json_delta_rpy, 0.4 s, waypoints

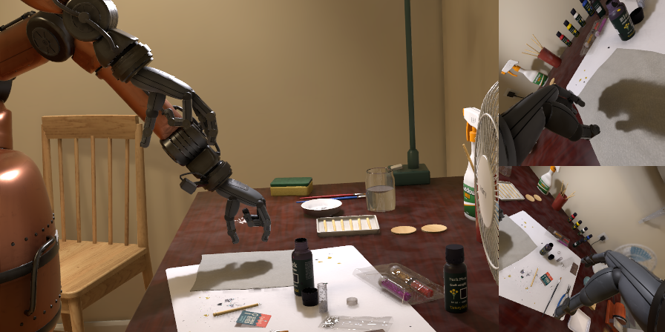R 515 -297 289, 0 0 -100, 100 0 0, 81, tips 13 -11 103, 20 89 104, 5 90 105, -8 34 56. L 584 -17 46, 1 0 -100, -100 0 -1, 27, tips 12 -12 105, 13 -66 105, 5 -37 62, -9 -34 55. Camera 722 -1500 503, -8 97 -21, 99 7 -8

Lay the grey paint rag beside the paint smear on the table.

{"right": {"position": {"x": 0.0, "y": 0.1, "z": 0.0}, "thumb": {"thumb_x": -0.1, "thumb_y": 0.3, "thumb_z": 0.1}, "index": {"index_x": 0.1, "index_y": 0.1, "index_z": 0.0}, "middle": {"middle_x": -0.4, "middle_y": 0.0, "middle_z": 0.0}, "ring": {"ring_x": -0.1, "ring_y": 0.0, "ring_z": -0.3}}, "left": {"position": {"x": 0.1, "y": 0.3, "z": -31.6}, "thumb": {"thumb_x": 0.1, "thumb_y": 0.0, "thumb_z": 0.0}, "index": {"index_x": -0.1, "index_y": -0.2, "index_z": 0.0}, "middle": {"middle_x": 0.0, "middle_y": 0.0, "middle_z": -0.7}, "ring": {"ring_x": 0.0, "ring_y": 0.0, "ring_z": 0.1}}}
